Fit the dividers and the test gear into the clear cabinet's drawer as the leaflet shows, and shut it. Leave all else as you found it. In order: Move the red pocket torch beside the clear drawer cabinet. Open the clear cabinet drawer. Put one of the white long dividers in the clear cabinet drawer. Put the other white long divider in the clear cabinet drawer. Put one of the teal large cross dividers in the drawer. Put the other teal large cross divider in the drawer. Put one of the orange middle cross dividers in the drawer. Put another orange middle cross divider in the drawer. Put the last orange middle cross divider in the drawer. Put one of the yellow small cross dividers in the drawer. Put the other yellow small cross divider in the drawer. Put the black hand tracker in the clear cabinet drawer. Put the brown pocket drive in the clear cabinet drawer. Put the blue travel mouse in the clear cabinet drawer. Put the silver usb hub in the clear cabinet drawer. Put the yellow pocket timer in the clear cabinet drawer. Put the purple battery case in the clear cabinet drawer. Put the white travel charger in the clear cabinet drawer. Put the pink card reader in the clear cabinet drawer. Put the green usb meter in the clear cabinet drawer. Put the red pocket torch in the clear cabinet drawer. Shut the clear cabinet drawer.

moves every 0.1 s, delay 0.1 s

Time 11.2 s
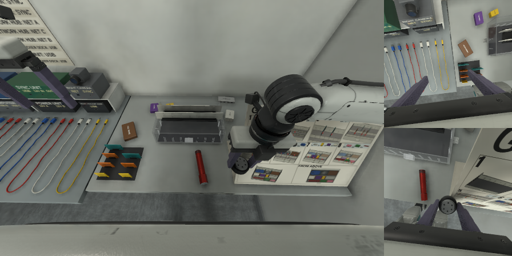C552 R539600291499600502600501500056e616536279 L390567326501600499600499499128e374499251 E500552

R542500496
R538500496
R523500498
hold
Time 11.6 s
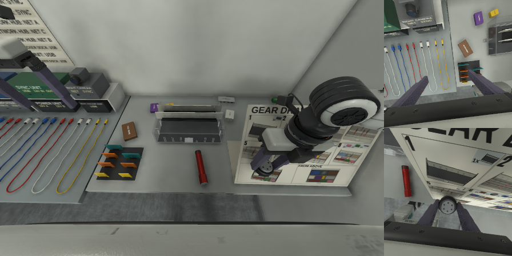C552 R559600289499600502600501500056e629536260 L390566326501600499600499499128e374499251 E500552

R500500501
hold
R500498500
R497492499
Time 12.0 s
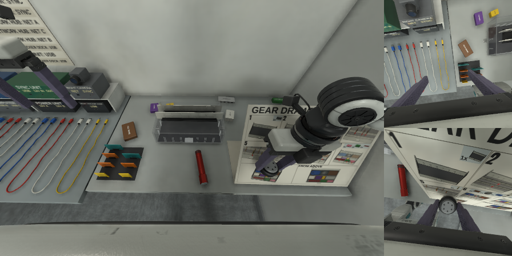C552 R561600289500600502600500500056e630536258 L390567326501600499600499499128e374499251 E500552

R494485499
R493481499
R494482499e496490507 Le500500500
R497490499
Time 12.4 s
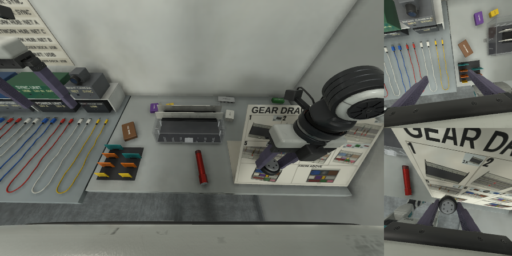C552 R559595288500600502600500500056e629534261 L390566326501600499600499499128e374499251 E500552

R499497500
hold
R500500500
hold
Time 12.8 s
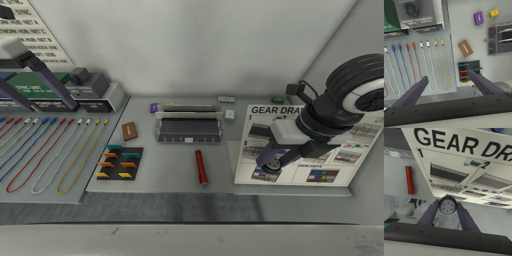C552 R559592288500600502600500500056e628532262 L390566326501600499600499499128e374499251 E500552

L499500499
L497500498500498499500
L494501496501496499500
L491502495501494498500
L488503493501493498500e494504488
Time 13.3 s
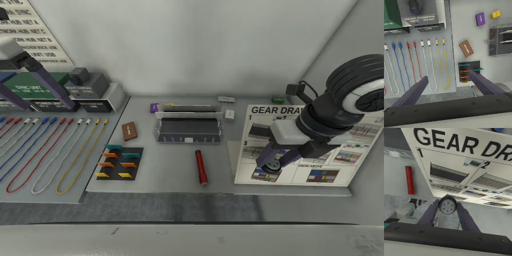C552 R559592288500600502600500500056e628532262 L389567325502600500600498502128e373500250 E500552

L486504490501491497500
L487505489501489496500
L487509487501488494500e490514482
L488512487501488493500
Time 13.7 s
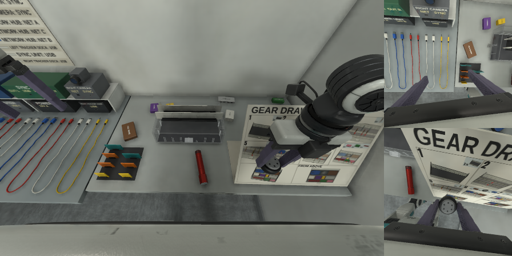C552 R559592288500600502600500500056e628532262 L382569320508600503598492518128e369504244 E500552

L491514487500487492500e489521482
L496518488500487491500
L501521490500487490500e491529484
L508524491499488489500
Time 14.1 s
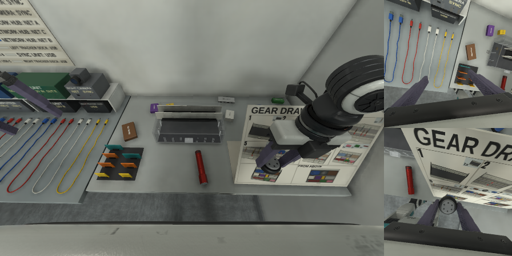C552 R559592288500600502600500500056e628532262 L379576315520598506590479537128e364514235 E500552

L516525495498489488500e494535491
L524526499498490487500e496537496
L533525502498492486500e499540501
L543523506497495485500e502544508
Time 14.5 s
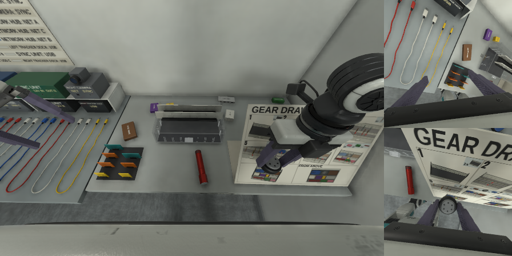C552 R559592288500600502600500500056e628532262 L388587313538592509577463552128e362529231 E500552

L551520510497497486500e505542516
L560514514497500487500e509540523
L567509514497502487500e512538529
L572503513496504489500e516533535
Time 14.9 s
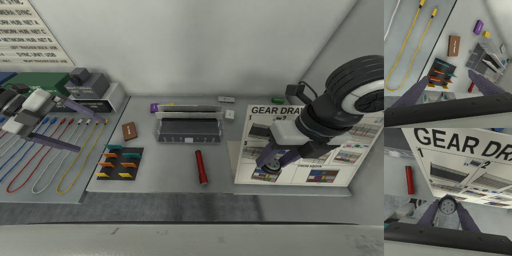C552 R559592288500600502600500500056e628532262 L412596317556583506567451556128e364549238 E500552

L576499510495506491500e520528541
L578494506495508494500e524520544
L578491500496510497500e528514547
L576488496496511500500e531507548
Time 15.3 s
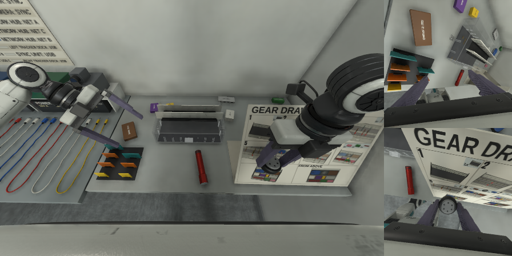C552 R559592288500600502600500500056e628532262 L446595321565576492567448553128e373561256 E500552

L571487491497512503500e533499548
L566486487499512506500e535492546
L559487484501511508500e536486543
L552488482502510510500e536480539
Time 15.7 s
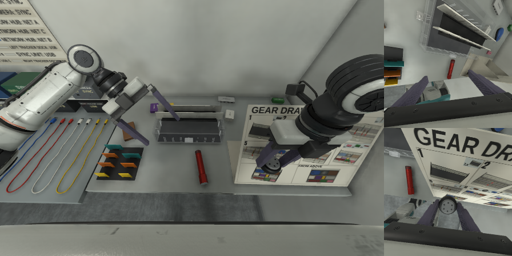C552 R559592288500600502600500500056e628532262 L477589316556580478579455541128e388561278 E500552

L544490481504510511500e536476534
L536493481506509512500e536473529
L530495482506507513500e535471525
L524497484507506513500e534471520
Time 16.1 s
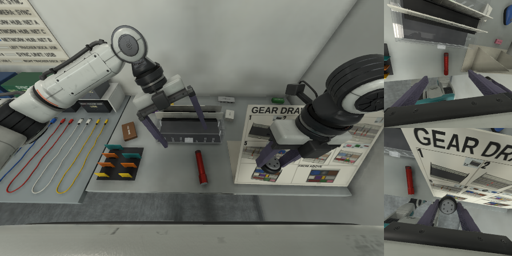C552 R559592288500600502600500500056e628532262 L495585308537590477592470527128e405551294 E500552

L517499487508505513500e530471515
L512500489509504512500e529472512
L509501491508504511500e526476508
Re500495499 L506501494507503510500e523478506
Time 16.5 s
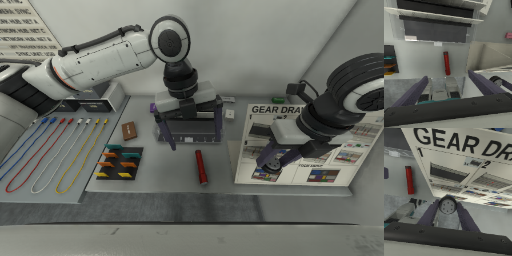C552 R559591288500600502600500500056e628531262 L503584303516598487598486517128e419537301 E500552

L504501496507502508500
L502502496506501507500e515485502
L501500498505501505500
L501500499503501503500
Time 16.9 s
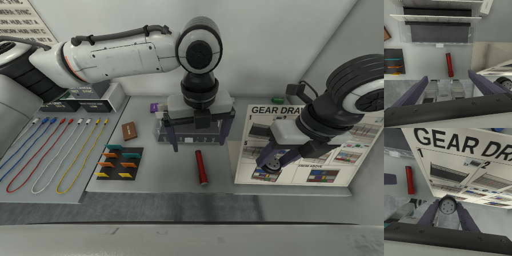C552 R559592288500600502600500500056e628531262 L504585301504600496599496514128e428529303 E500552

L500500500502500502500
hold
hold
L502519500500500500493e500506500
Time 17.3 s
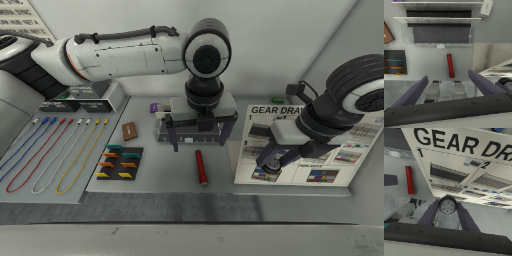C552 R559592288500600502600500500056e628531262 L504585301501600499599499513128e431527303 E500552

L504537499
L505543499
L505542499
L505543499500500499493
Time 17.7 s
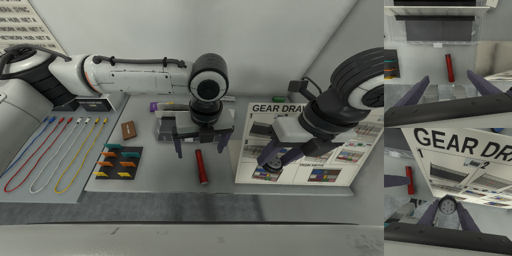C552 R559590288500600502600500500056e628530262 L506598300500600499599500513121e432531303 E500552

L505541500
L503536501500500500493
L501531500
L500528500501500499493
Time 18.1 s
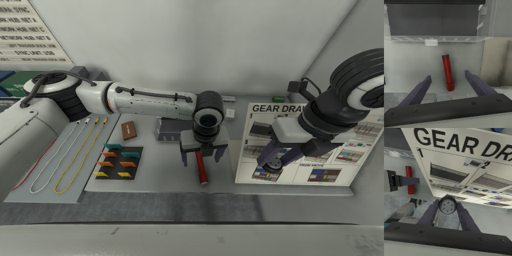C552 R559590288500600502600500500056e628531262 L508616300500600499599500513107e434542303 E500552

L500525500e500510497
Re500498500 L500515500500500500493
L500506500
L500501500500500500493
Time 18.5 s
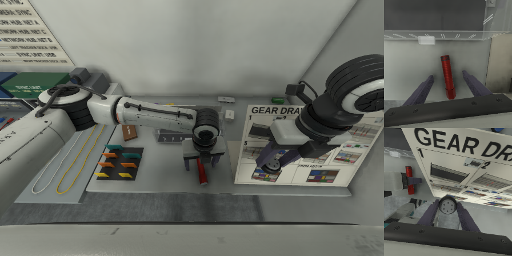C552 R559592288500600502600500500056e628531262 L508626300501600499599499513093e434548302 E500552

hold
L500499500500500500493
hold
L500500500500500500493
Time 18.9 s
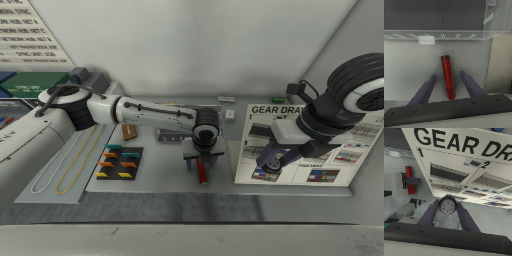C552 R559592288500600502600500500056e628531262 L508626300501600499599499513079e434548302 E500552

hold
L500500500500500500493
hold
L500500500500500500493
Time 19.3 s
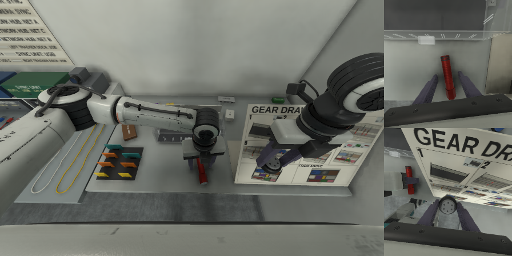C552 R559592288500600502600500500056e628531262 L508626300501600499599499513065e434548302 E500552

hold
L500500500500500500493
hold
L500500500500500500493
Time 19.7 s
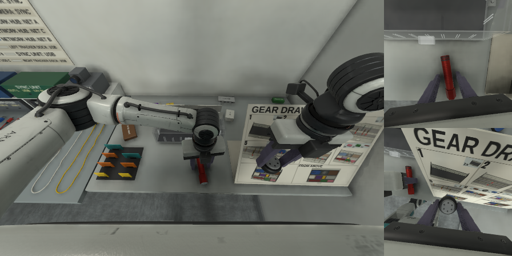C552 R559592288500600502600500500056e628531262 L508626300501600499599499513051e434548302 E500552

hold
L500500500500500500493
hold
L500500500500500500493
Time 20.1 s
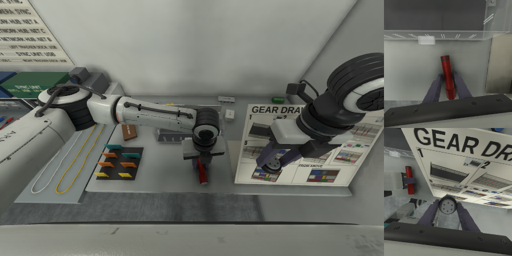C552 R559592288500600502600500500056e628531262 L508626300501600499599499513037e434548302 E500552

hold
L500500500500500500493
hold
L500500500500500500493
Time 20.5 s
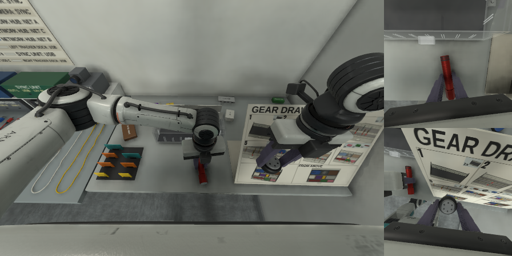C552 R559592288500600502600500500056e628531262 L508626300501600499599499513025e434548302 E500552

hold
L500500500500500500493
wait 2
L497487501
L493474502
L488471503
L484476503
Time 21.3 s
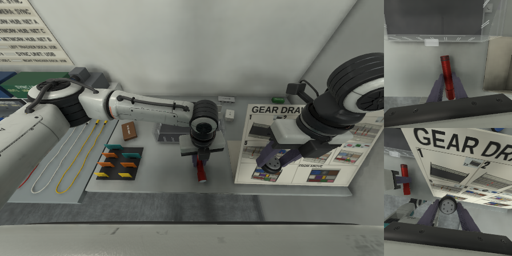C552 R559592288500600502600500500056e628531262 L506618301501600499599499513025e432545303 E500552

L476482504500501500500e476487497
Re500501500 L469488504500502500500
L462494504500502500500e464493492
L458497504
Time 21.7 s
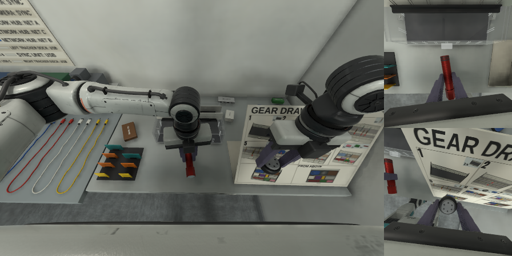C552 R559592288500600502600500500056e628531262 L494612303502600500599499511025e421540301 E500552

L457497505499502501500
L457498504499502501500
L457499504500502500500
L458499504500502500500e463494477
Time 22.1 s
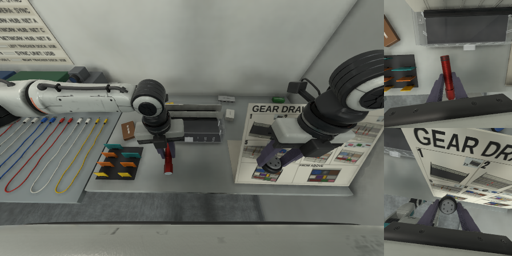C552 R559591288500600502600500500056e628531262 L475610305502600499600499508025e403538295 E500552

L458498504500502501500
L458498505
L460498508500501501500
L465498513500502501500
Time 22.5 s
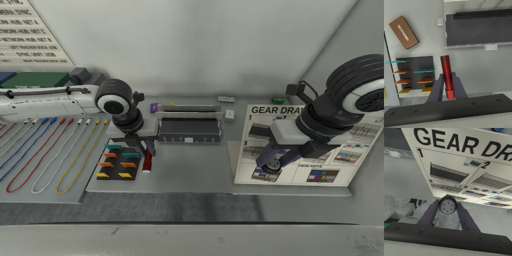C552 R559592288500600502600500500056e628532262 L456610307501600500600499506025e387537284 E500552

L474500521500502501500
L483502528
L490503535500501500500
L494503540500502500500e511498512
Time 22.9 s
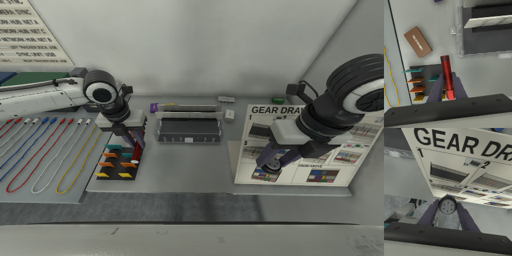C552 R559592288500600502600500500056e628532262 L446611317501600499600499503025e382537278 E500552

L495502541
L496501541501501500500
L496502541
L496503541501501500500
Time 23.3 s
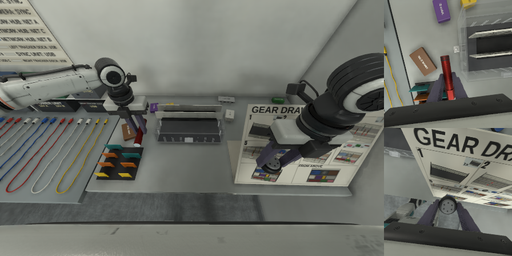C552 R559592288500600502600500500056e628531262 L444611335501600498600499501025e388537284 E500552

L496505538501502500500
L497507533
L498511523
L499516513e509504505
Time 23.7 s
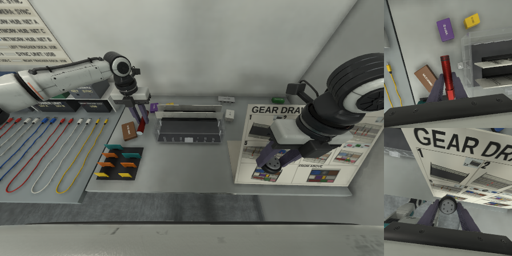C552 R559592288500600502600500500056e628531262 L442614351501600498600498499025e396539291 E500552

L499521505
L500521501
L500518499
L500511500
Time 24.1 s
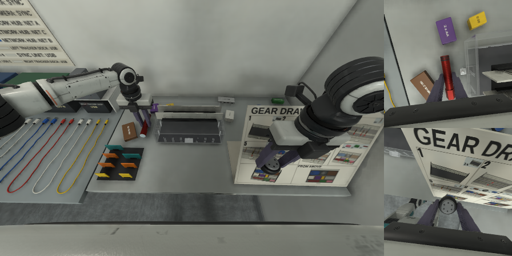C552 R559593288500600502600500500056e628532262 L442624353501600499600499499025e399543292 E500552

L500506500
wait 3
L500500500500500500515
hold
hold
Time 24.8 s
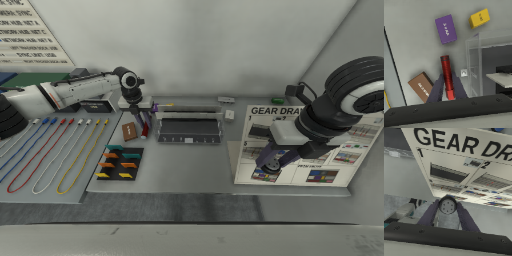C552 R559593288500600502600500500056e628532262 L442627353501600499600499499025e399545292 E500552

hold
hold
hold
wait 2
L500487499
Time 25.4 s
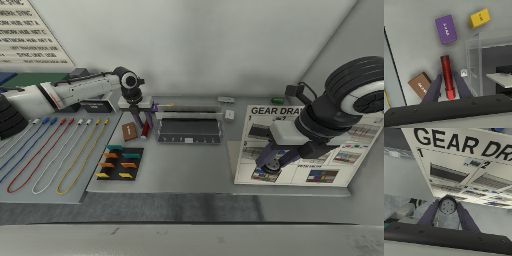C552 R559593288500600502600500500056e628532262 L442627353501600499600499499040e399545292 E500552

L501473498
L502469495
L504472490500500500516
L509476480e490486495
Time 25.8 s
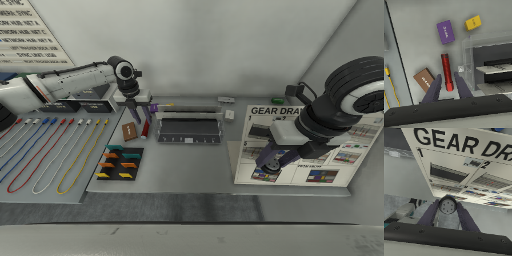C552 R559593288500600502600500500056e628532262 L443616351501600499600499499040e397541291 E500552

L514478471
L518479466
L521480464
L525484464
